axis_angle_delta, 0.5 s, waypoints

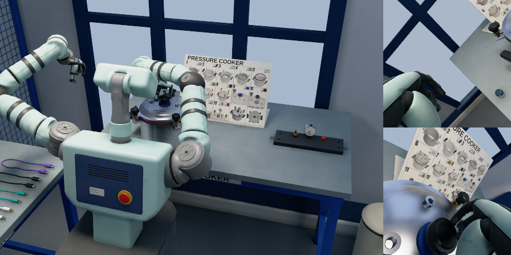R 573 42 1042, -2 0 -100, 71 -71 -2, 25, tips 7 14 90, 14 66 91, 5 37 54. L 473 381 1142, -1 0 -100, -100 0 1, 37, tips 13 -5 95, 13 -73 96, 6 -36 62. Base. Camera -988 -570 1924, 81 26 -52, 30 -96 -1

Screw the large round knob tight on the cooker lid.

right position: 0.3 0.0 0.0; rotation: -0.01 -0.04 1.00 16.9; gripper: 3.1; thumb: 0.0 -0.4 0.1; index: 0.0 0.3 0.0
left position: 0.1 0.0 0.0; gripper: 3.7; thumb: 0.0 0.1 0.0; index: 0.0 0.0 0.0; middle: 0.0 0.0 -0.1
base: 0.0 0.0 0.0
